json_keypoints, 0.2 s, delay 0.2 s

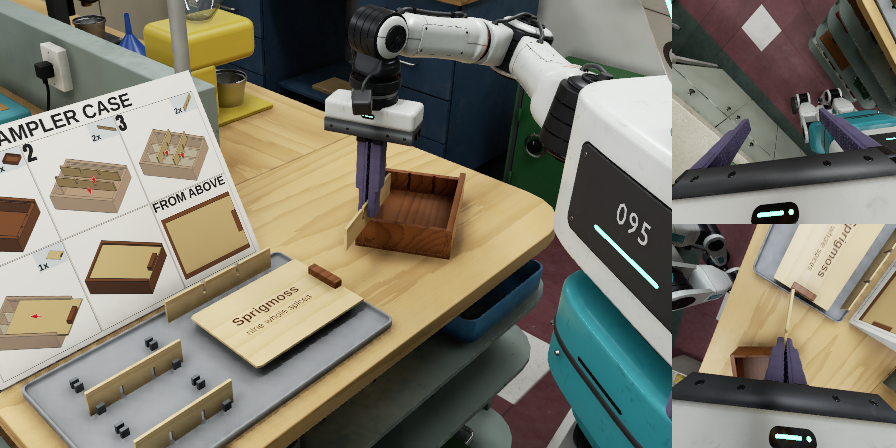R 259 -426 103, 1 1 -100, 81 -59 0, 3. L 248 278 331, 0 0 -100, 0 -100 0, 128. Base. Camera 526 456 638, -20 -83 -53, -97 23 1
{"right": {"points": [257.5, -427.4, 222.7, 249.5, -419.7, 102.6, 267.9, -433.1, 102.7]}, "left": {"points": [247.9, 278.0, 450.8, 247.8, 203.9, 330.9, 247.8, 351.9, 330.7]}, "base": [0.0, 0.0, 0.000]}

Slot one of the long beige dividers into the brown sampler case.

{"right": {"points": [188.0, -515.6, 221.5, 179.7, -510.1, 101.5, 197.1, -520.3, 101.5]}, "left": {"points": [248.1, 277.9, 451.0, 248.1, 203.9, 331.0, 248.1, 351.9, 331.0]}, "base": [-0.1, 0.0, 0.000]}
